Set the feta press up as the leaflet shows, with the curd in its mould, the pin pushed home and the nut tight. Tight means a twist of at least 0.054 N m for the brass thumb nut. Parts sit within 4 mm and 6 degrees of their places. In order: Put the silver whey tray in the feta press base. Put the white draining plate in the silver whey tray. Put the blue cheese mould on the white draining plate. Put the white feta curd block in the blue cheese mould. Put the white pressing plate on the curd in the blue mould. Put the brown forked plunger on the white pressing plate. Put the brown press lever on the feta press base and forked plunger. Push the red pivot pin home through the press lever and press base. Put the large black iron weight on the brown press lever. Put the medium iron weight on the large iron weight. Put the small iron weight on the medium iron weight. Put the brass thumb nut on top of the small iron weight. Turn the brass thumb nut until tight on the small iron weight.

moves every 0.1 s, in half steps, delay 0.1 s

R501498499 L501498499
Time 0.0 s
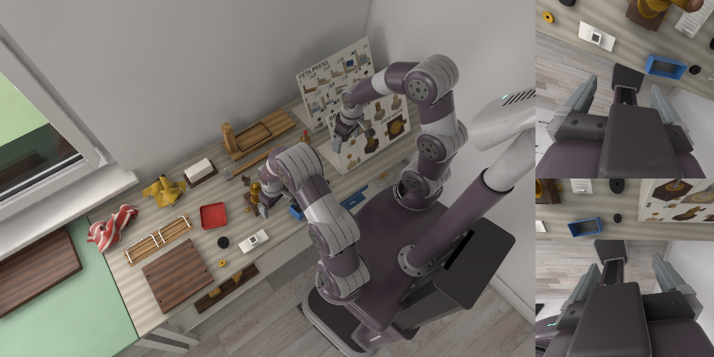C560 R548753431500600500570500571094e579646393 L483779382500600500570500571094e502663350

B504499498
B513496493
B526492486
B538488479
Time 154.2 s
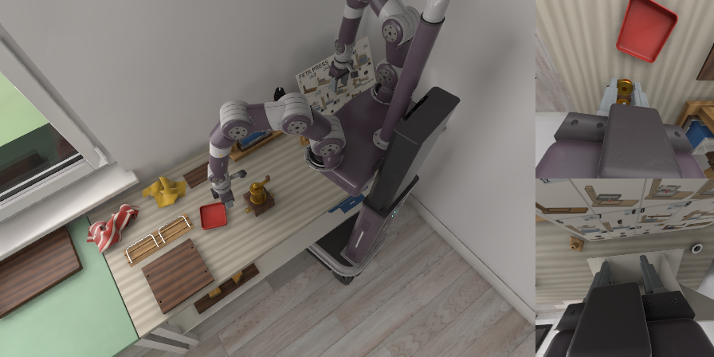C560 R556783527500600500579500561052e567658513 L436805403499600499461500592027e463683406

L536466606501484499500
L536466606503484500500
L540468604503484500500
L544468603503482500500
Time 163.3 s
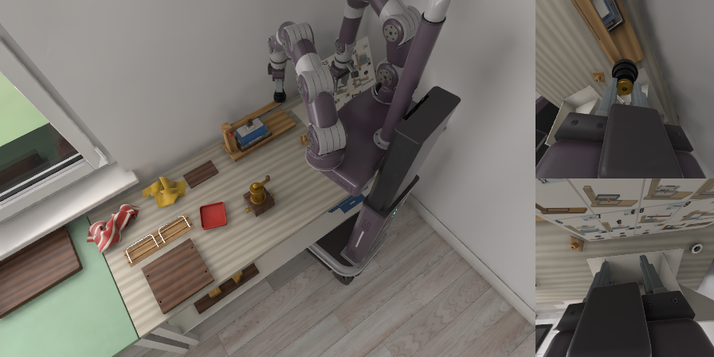C560 R556783528500600500579500561052e567658513 L491777525499600499530501595027e507676474

L498506496499608499500
L498506496499608499500
L498506496499606499500
L500506497499606499500
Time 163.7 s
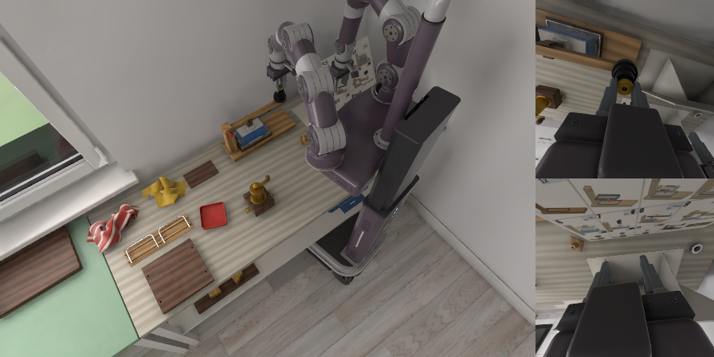C560 R556783528500600500579500561052e567658513 L490777525499600499590501544027e507676474

L501506496499606499500
L501506496499608499500
L501506496499608499500
L500506497499608499500
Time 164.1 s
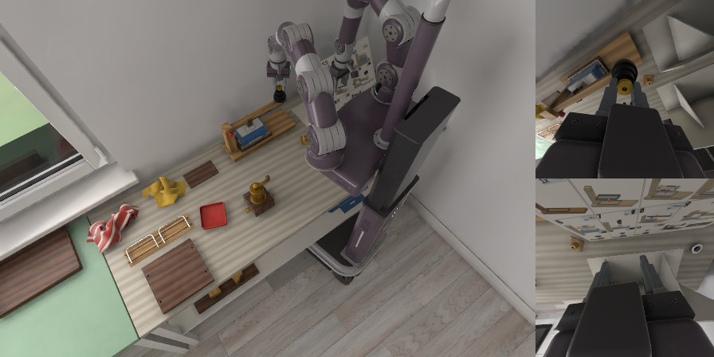C560 R556783528500600500579500561052e567658513 L490777525499600499597501476027e507676474

L500506497499606499500
L501506496499606499500
L503506497500606500500
L503506497499608499500
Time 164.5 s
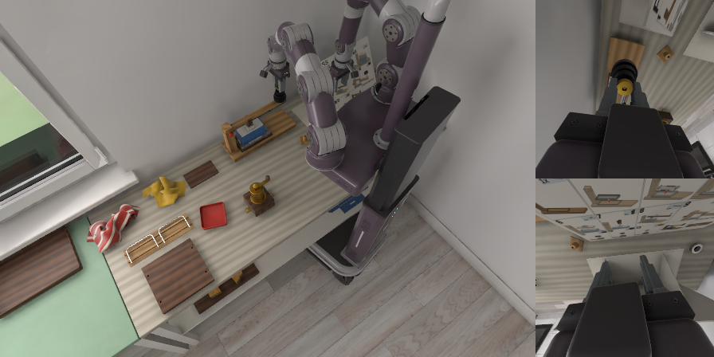C560 R556783528500600500579500561052e567658513 L490777525499600499551499414027e507676474

L501506496499600499500
L501506496500562500500
L501506496500522500500
hold
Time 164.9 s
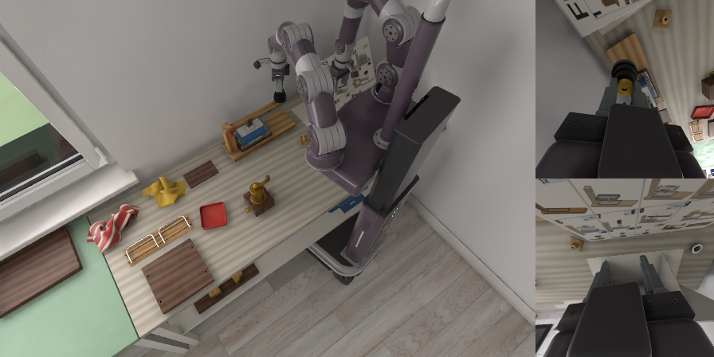C560 R556783528500600500579500561052e567658513 L490777525499600499487499401027e507676474

hold
hold
L501504496500500500515
L501504496500492500500
L500504497500454500500
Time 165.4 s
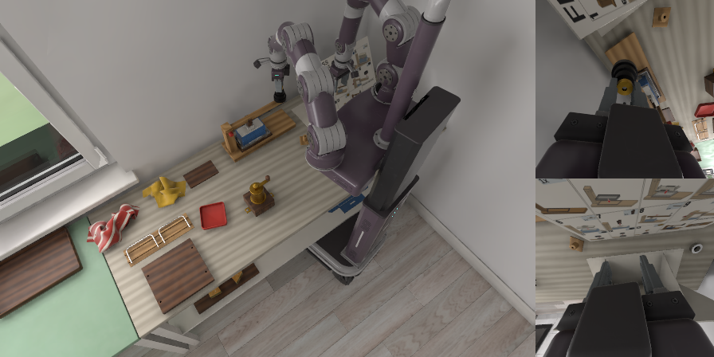C560 R556783528500600500579500561052e567658513 L490777525499600499485499401032e507676474

L500498497501414501500
L500496497501396501500
L503496497501392501500
L501498499501392501500
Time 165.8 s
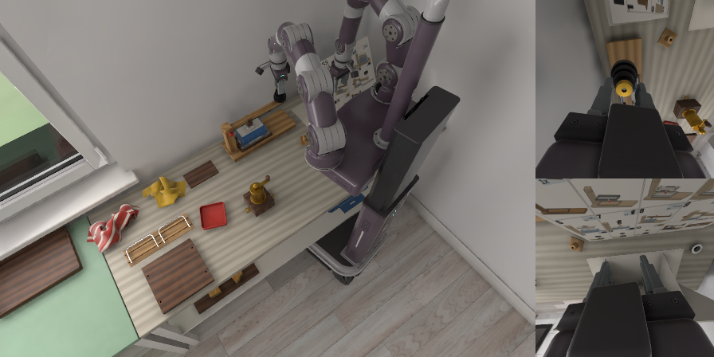C560 R556783528500600500579500561052e567658513 L490778525499600499538499407042e507677474

L500498497501394501500
L500498497501392501500
L500498497501392501500
L501500499501394501500
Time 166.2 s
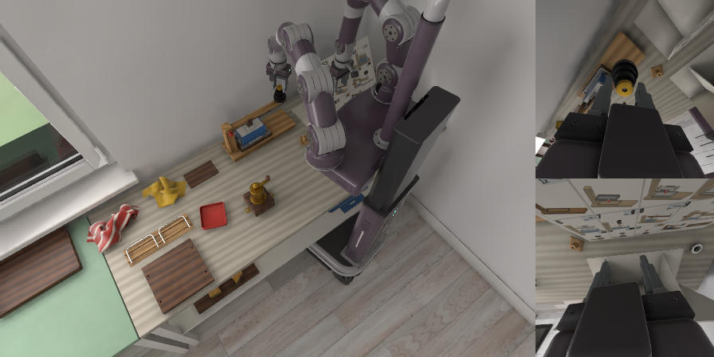C560 R556783528500600500579500561052e567658513 L490778525499600499594501465042e507676474

L501498499503394500500
L503498497503392500500
L501498496501392501500
L500498497501392501500
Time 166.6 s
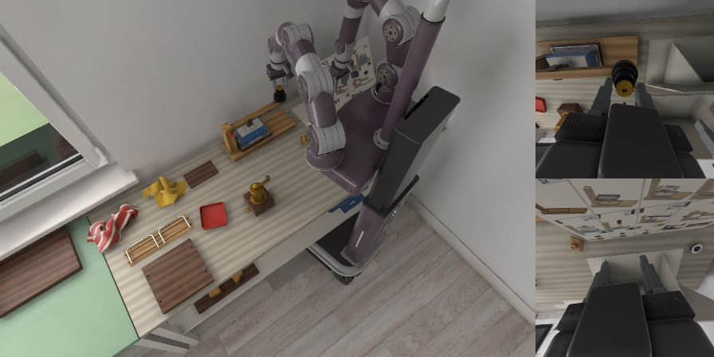C560 R556783528500600500579500561052e567658513 L490778525499600499590501544042e507676474

L500498497501392501500
L500498497500392500500
L501500499500392500500
L500500497501392501500
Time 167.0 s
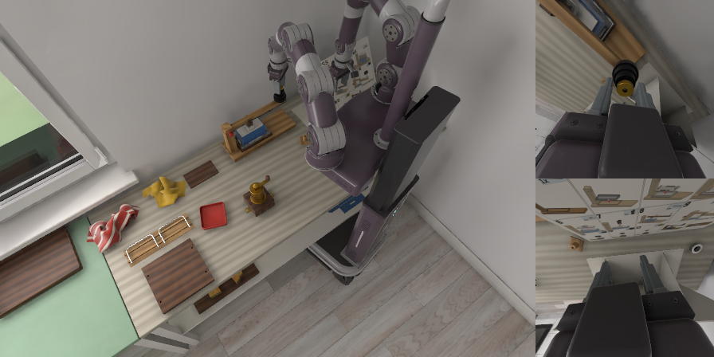C560 R556783528500600500579500561052e567658513 L490778525499600498519502598042e507677474

L500498497503394503500
L500498497501394501500
L501498496501400501482
L500498497501438501500
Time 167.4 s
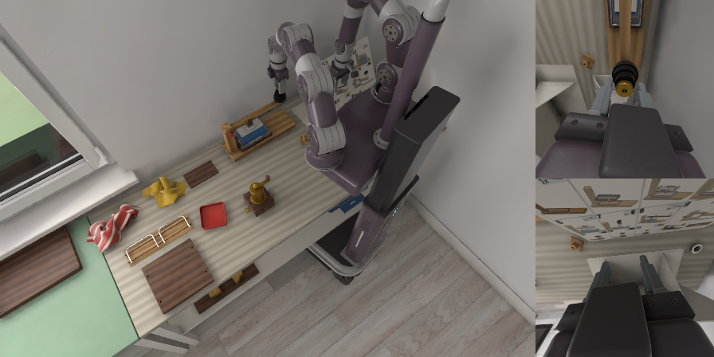C560 R556783528500600500579500561052e567658513 L490778525499600499451501587042e507677474

L501498499500486500500
L501500499500542500500
L500500497501586499500
L501500496500604497495
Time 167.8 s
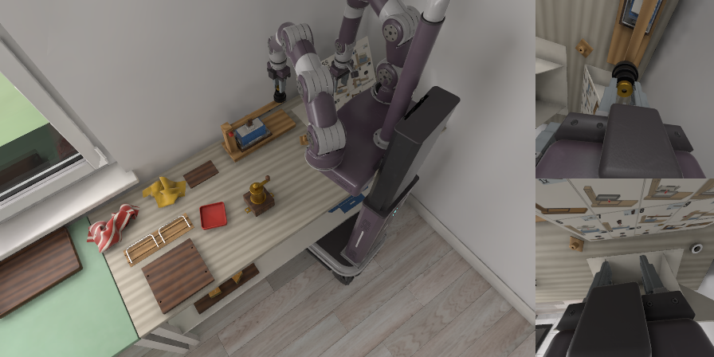C560 R556783528500600500579500561052e567658513 L490778525499600499439500579028e507677474

L500500497499608499500
L500500497499608499500
L500498497499608499500
L500498497500608500500
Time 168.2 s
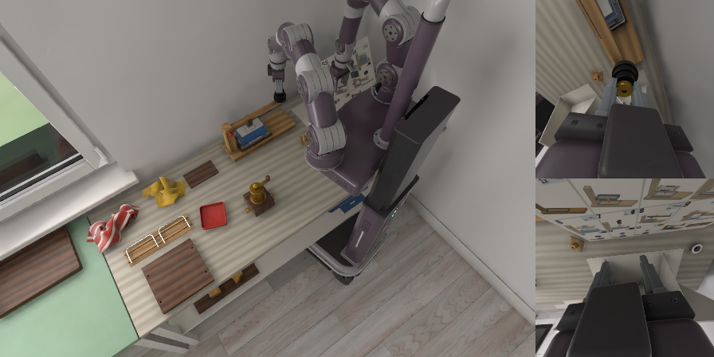C560 R556783528500600500579500561052e567658513 L490778525499600499525501597028e507677474

L500500497500608500500
L501500496499608499500
L500498497499608499500
L500498497499608499500
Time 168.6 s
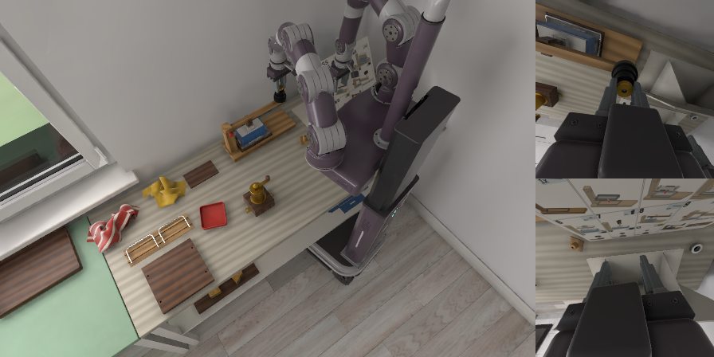C560 R556783528500600500579500561052e567658513 L490778525499600499583501556028e507677474

L500500497499608499500
L501500496499608499500
L500498494499608499500
L500498494499606499500
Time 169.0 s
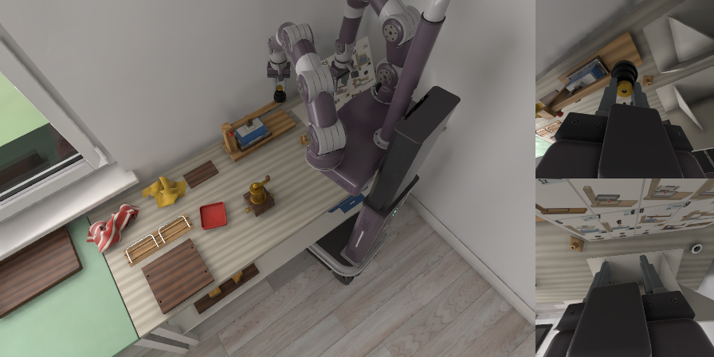C560 R556783528500600500579500561052e567658513 L490778525499600499598501478028e507677474

L498498496499606499500
L498498496499608499500
L498500496499608499500
L498498496499608499500
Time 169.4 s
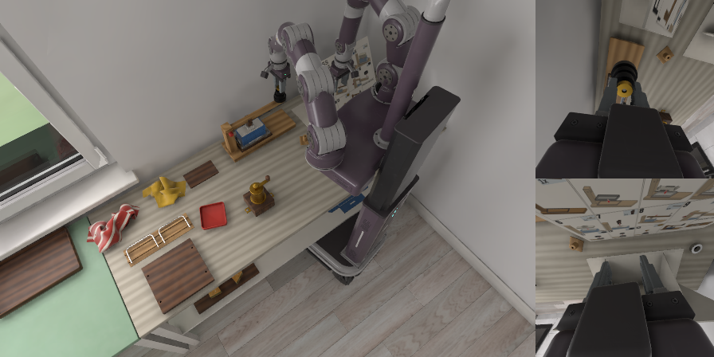C560 R556783528500600500579500561052e567658513 L490778525499600499551500414028e507677474

L498498496499600499500
L498498496500562500500
L498498496500522500500
hold
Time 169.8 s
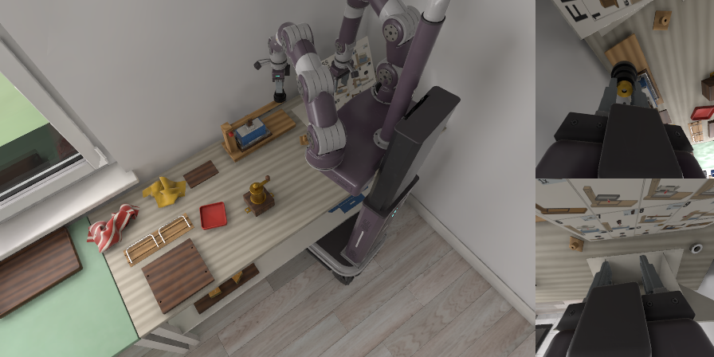C560 R556783528500600500579500561052e567658513 L491778525499600499485499401028e507677474

hold
hold
L497496497500500500514
L497496497500492500500
L499496499501454501500
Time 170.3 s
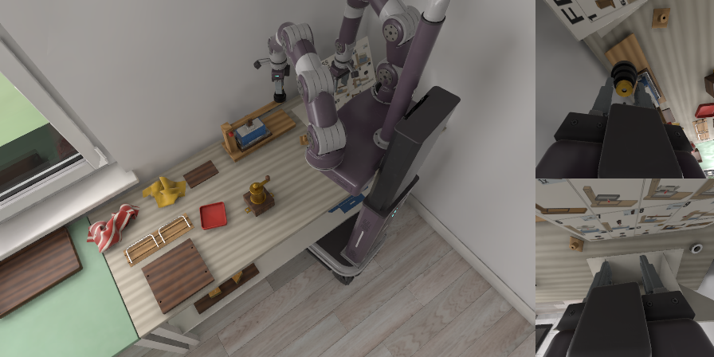C560 R556783528500600500579500561052e567658513 L490778525499600499485499401042e507677474

L500498497501412501500
L500498497501394501500
L500498497501392501500
L500498497500392500500
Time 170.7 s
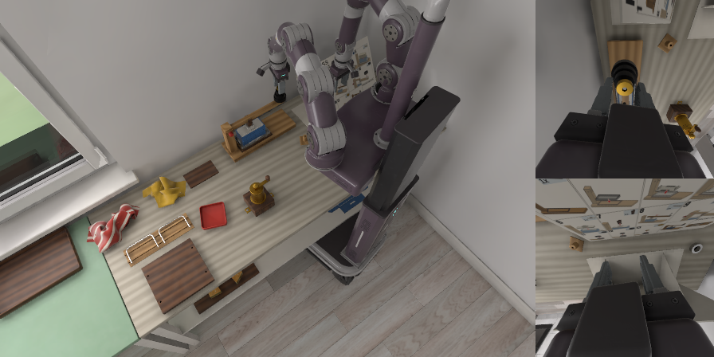C560 R556783528500600500579500561052e567658513 L490778525499600499547500412042e507676474

L500498497500392500500
L500498497501392501500
L501500499501392501500
L501498499501394501500
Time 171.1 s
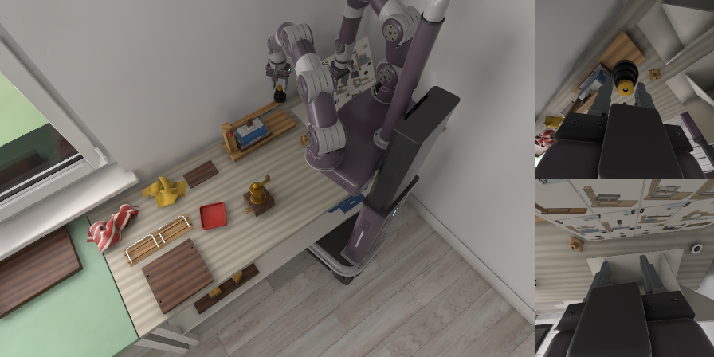C560 R556783528500600500579500561052e567658513 L490778525499600499597501475042e507676474

L500498497501394501500
L500498497501392501500
L500500497500392500500
L501500499501392499500
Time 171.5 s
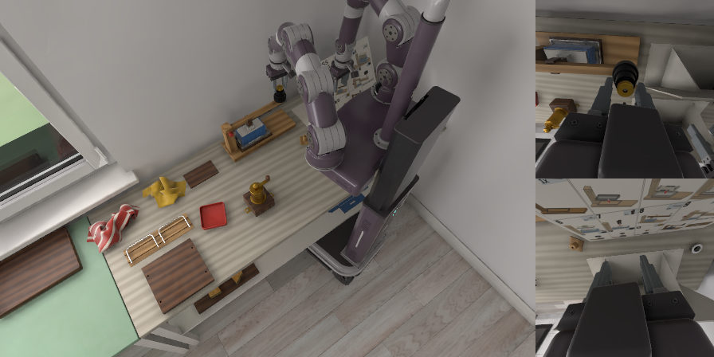C560 R556783528500600500579500561052e567658513 L490778525499600499579502561042e507677474

L500498497501392501500
L500498497501392501500
L501498499501392501500
L501496499501392501500
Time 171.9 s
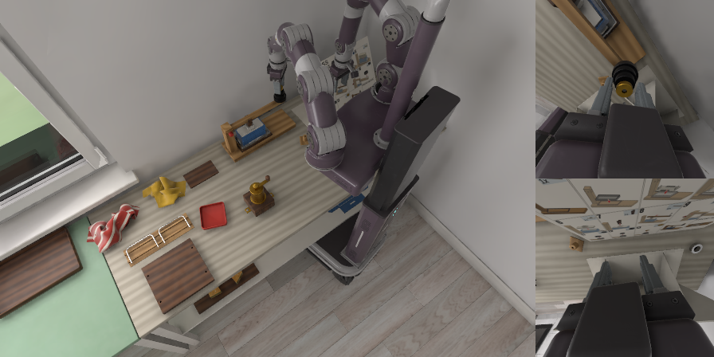C560 R556783528500600500579500561052e567658513 L490778525499600499520501598042e507677474

L500496497501392501500
L500498497501392501500
L500500497501400501482
L500500497501438501500
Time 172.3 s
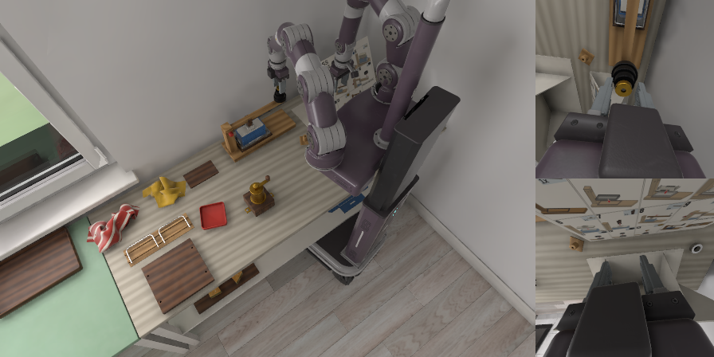C560 R556783528500600500579500561052e567658513 L490778525499600499442501582042e507677474

L500498497501486501500
L500498497500544500500
L500498497500588500500
L500498497500604500495
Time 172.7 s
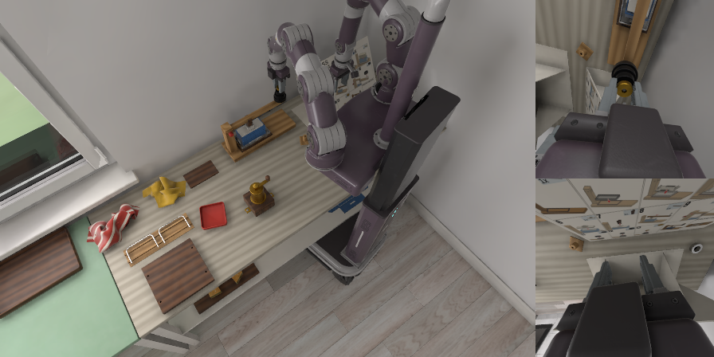C560 R556783528500600500579500561052e567658513 L490778525499600499446501584028e507677474

L500498497499608499500
L500498497499608499500
L500498497499608499500
L501498496499608499500
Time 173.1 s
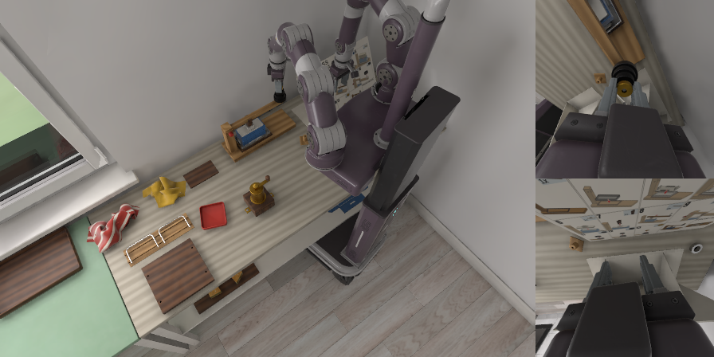C560 R556783528500600500579500561052e567658513 L490778525499600499525501597028e507677474

L500498497499608499500
L500498497499608499500
L498498496499606499500
L498498496499608499500
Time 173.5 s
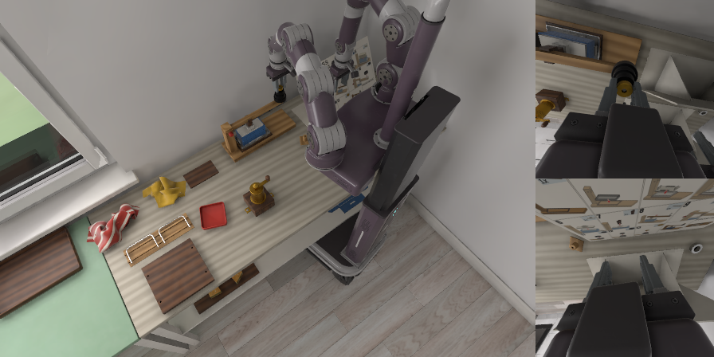C560 R556783528500600500579500561052e567658513 L490778525499600499592501539028e507677474

L498498496499608499500
L498498496499608499500
L497498494499606499500
L497498494499608499500
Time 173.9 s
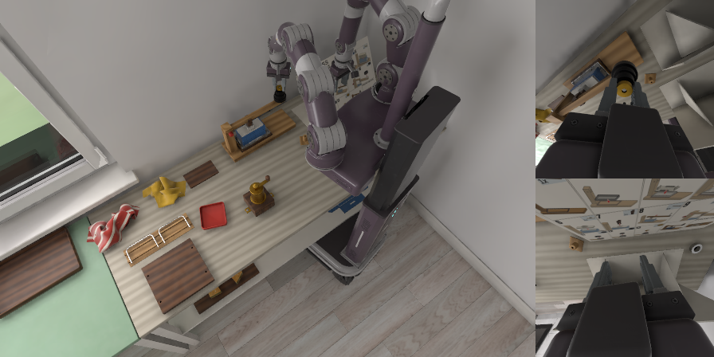C560 R556783528500600500579500561052e567658513 L490778525499600499592500460028e507677474

L497498494499608499500
L497498494499608499500
L497498494500606500500
L497498494500608500500
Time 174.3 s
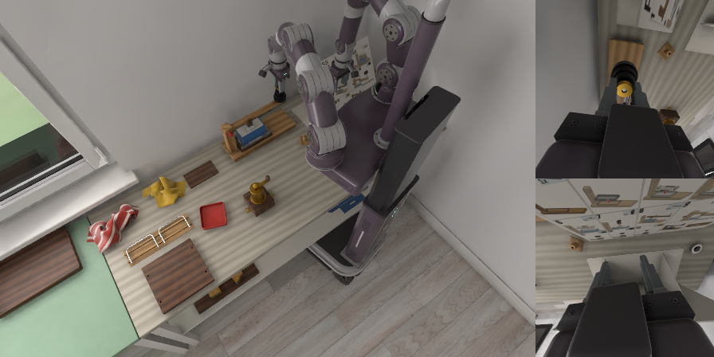C560 R556783528500600500579500561052e567658513 L490778525499600499534499406028e507677474

L497498494499600499500
L497498494500562500500
L497498494500522500500
hold
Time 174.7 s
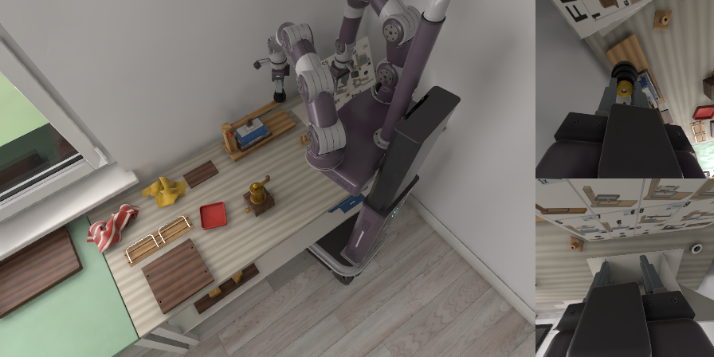C560 R556783528500600500579500561052e567658513 L490778525500600499486499401028e507677474

hold
hold
L496498496499500501515
L496498496499492501514
L498498496501454501500
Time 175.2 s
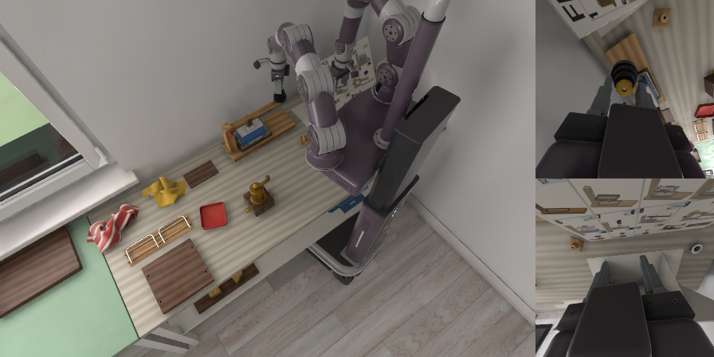C560 R556783528500600500579500561052e567658513 L490778525499600498486498401043e507677474

L501498499501414501500
L501498499501396501500
L501498499501392501500
L500498497501392501500
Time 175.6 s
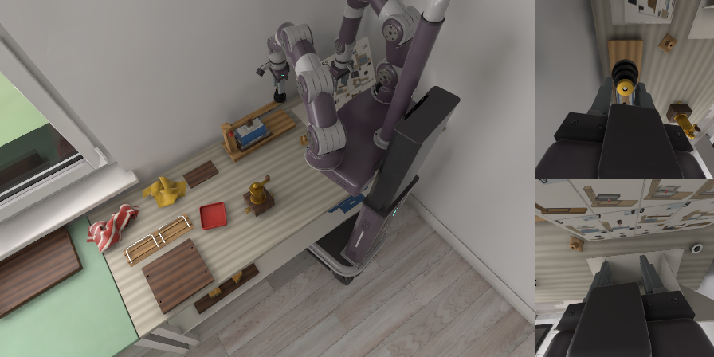C560 R556783528500600500579500561052e567658513 L490778525499600499548500412042e507677474

L500498497501392501500
L500498497501392501500
L501498496500392500500
L500498497500392500500
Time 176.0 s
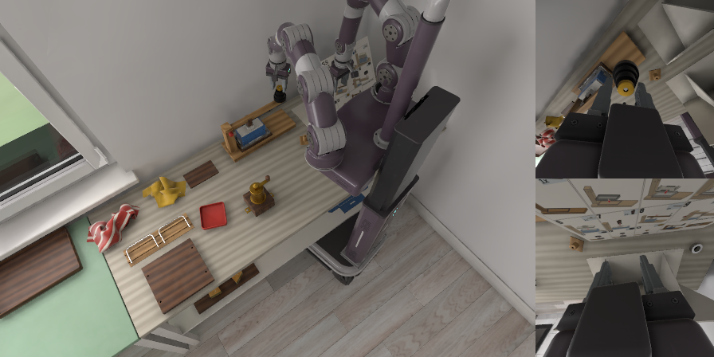C560 R556783528500600500579500561052e567658513 L490778525499600499597501475042e507677474

L500498497501392501500
L501498499501392501500
L501498499501394501500
L500498497501394501500
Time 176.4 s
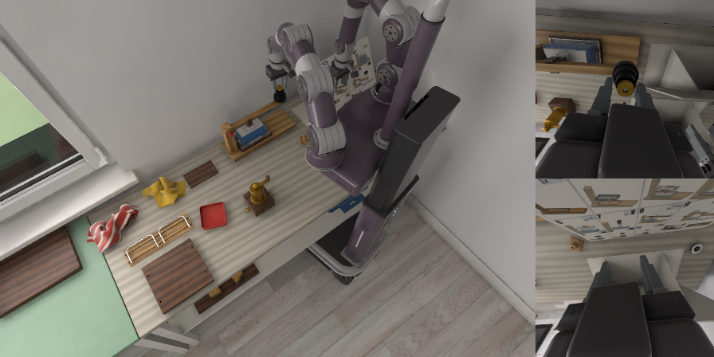C560 R556783528500600500579500561052e567658513 L490778525499600499585502553042e507677474

L500500497501392501500
L501498499501392501500
L501498499501394501500
L500498497503392500500
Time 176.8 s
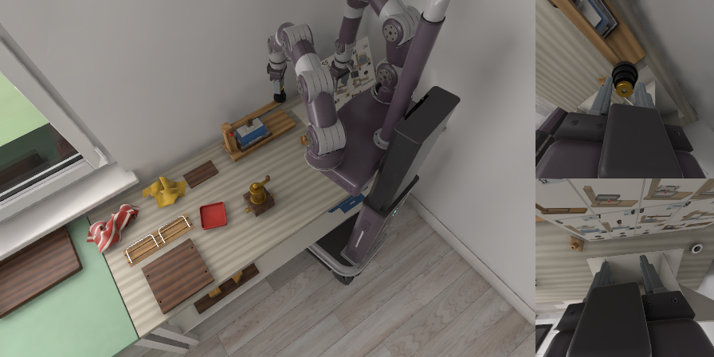C560 R556783528500600500579500561052e567658513 L490778525499600498510502600042e507677474

L501498496501392501500
L501498496501394501500
L500498497501400501500
L500498497501438501500
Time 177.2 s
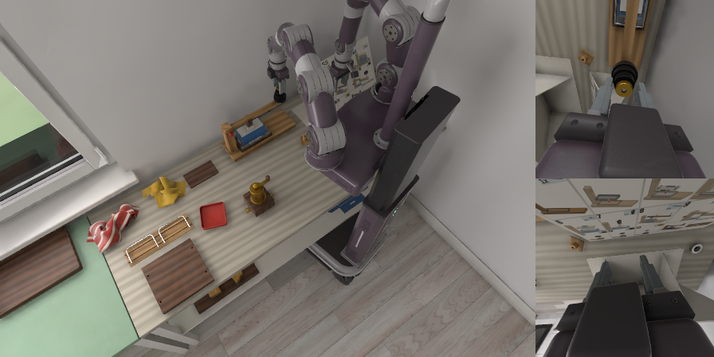C560 R556783528500600500579500561052e567658513 L490778525499600499435501576042e507677474

hold
L500498497500498500500
L500498497500500500482
hold
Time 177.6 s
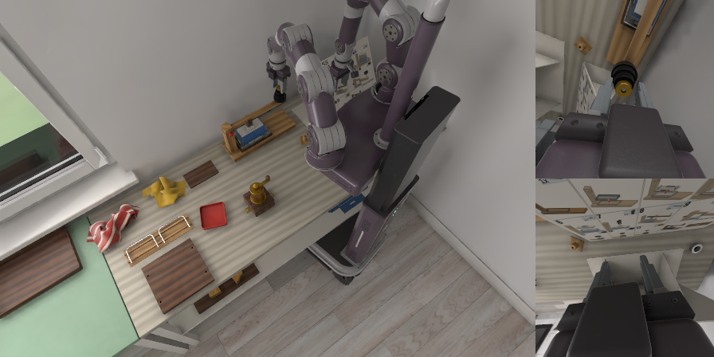C560 R556783528500600500579500561052e567658513 L490778525499600499428500570037e507677474

L501498499
hold
L501498499500508500500
L501498499500546500495
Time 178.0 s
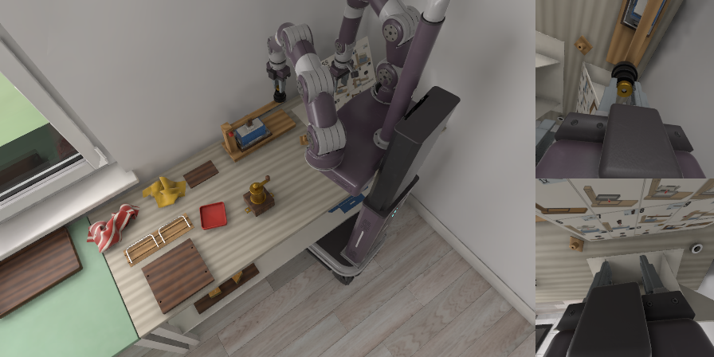C560 R556783528500600500579500561052e567658513 L490778525499600499429500570028e507677474

L501498499500586500500
L503498497499602499500
L503498497499606499500
L501498499499608499500
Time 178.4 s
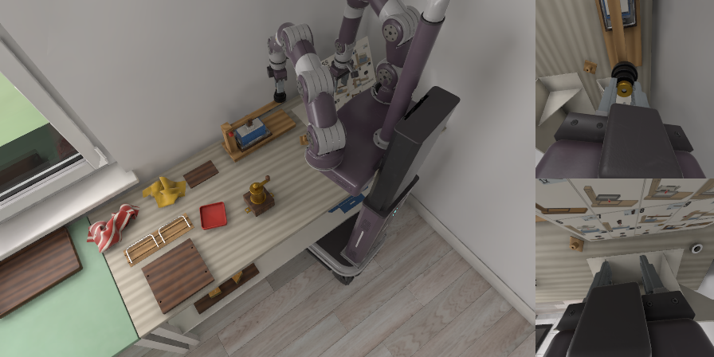C560 R556783528500600500579500561052e567658513 L490778525499600499484501599028e507677474

L501498499499608499500
L501498499499606499500
L501498496499608499500
L501498496499608499500
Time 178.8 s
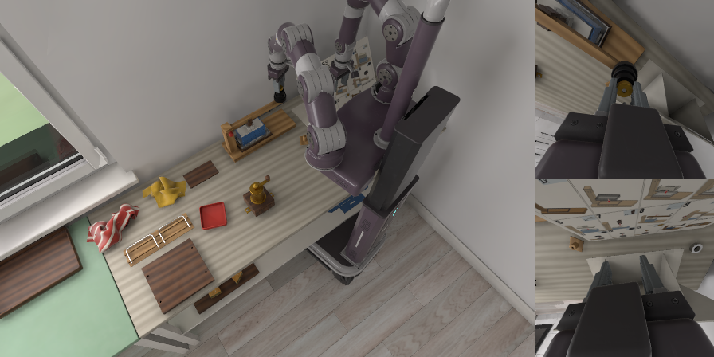C560 R556783528500600500579500561052e567658513 L490778525499600499561501579028e507677474

L498498496499606499500
L498498496499606499500
L498500496499608499500
L498500496499608499500
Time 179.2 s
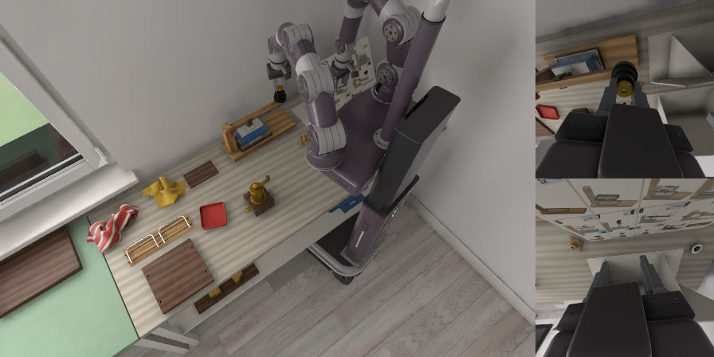C560 R556783528500600500579500561052e567658513 L490778525499600499599501510028e507677474

L497498494499606499500
L497498494499608499500
L495500493500608500500
L495500493500606500500
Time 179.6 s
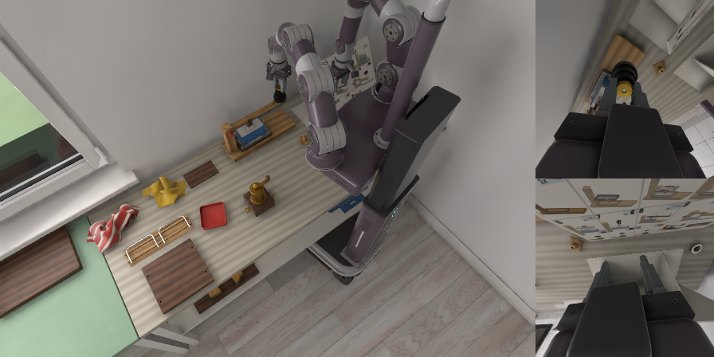C560 R556783528500600500579500561052e567658513 L490778525500600499568500427028e507677474

L495498493499606501500
L495500493499608501500
L495500493499600501500
L495498493499562501500
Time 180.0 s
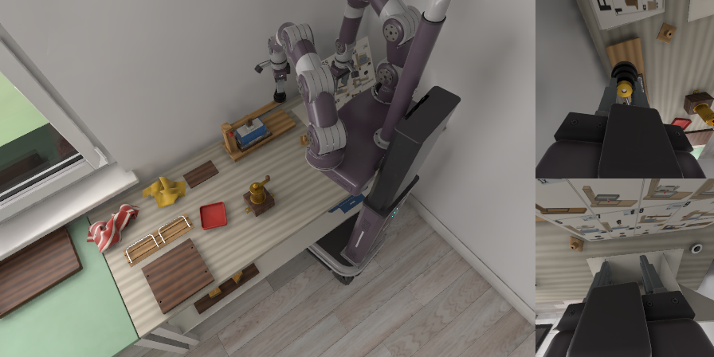C560 R556783528500600500579500561052e567658513 L491778525499600499505499400028e507677474

L494498495500522500500
hold
hold
hold
L497500494499498501514
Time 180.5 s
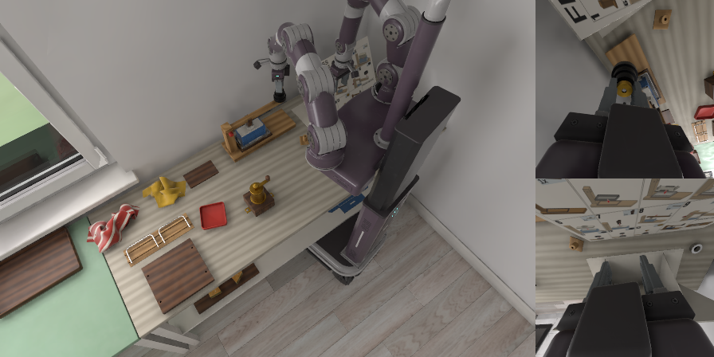C560 R556783528500600500579500561052e567658513 L490778525500600499486499401028e507677474

hold
L497498497
hold
L501498499501476501500
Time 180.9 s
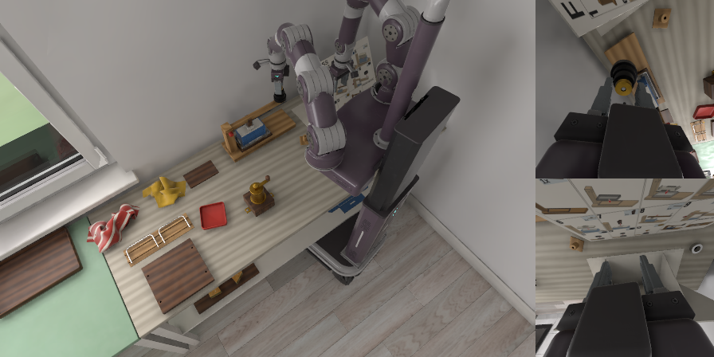C560 R556783528500600500579500562052e567658513 L490778525499600499487499401042e507677474

L503498497501434501500
L501498496501404501500
L500498497500394500500
L500498497500394500500
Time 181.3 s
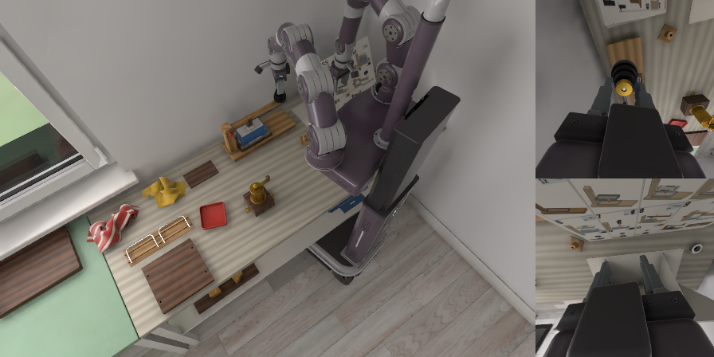C560 R556783528500600500579500561052e567658513 L490778525499600499529500404042e507677474

L500498497501394501500
L500498497501392501500
L500498497501394501500
Re501500499 L500498497501394501500e497496506
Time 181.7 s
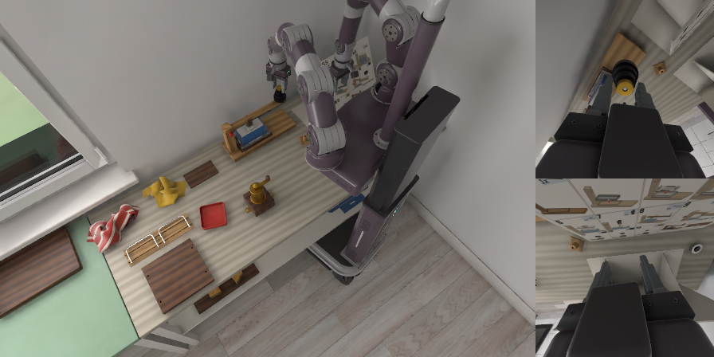C560 R556783528500600500579500561052e567658513 L490778525499600499593501464042e507677474

L500498497501394501500
L500500497500394500500
L500498497501394501500
L500498497501394501500
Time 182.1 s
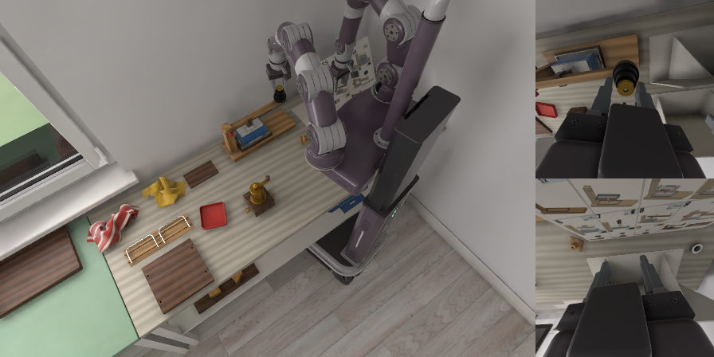C560 R556783528500600500579500561052e567658513 L490778525499600499594501533042e507676475

L501498496503394500500
L501498499503394500500
L501498499501394501500
L501498499501394501500
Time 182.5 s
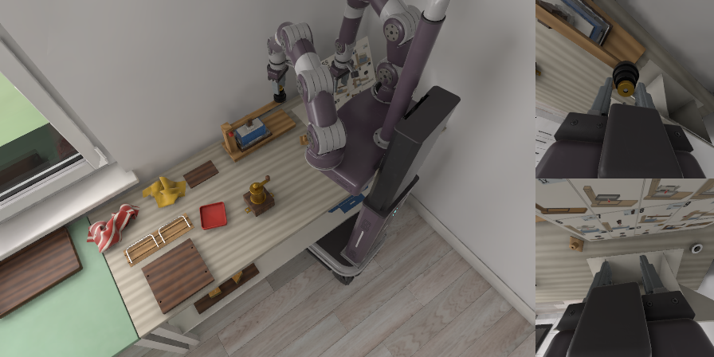C560 R556783528500600500579500561052e567658513 L490778525499600499542501591042e507676474

L500498497501394501500
L500498497501418501482
L500500497500462500500
L501500499500514500500
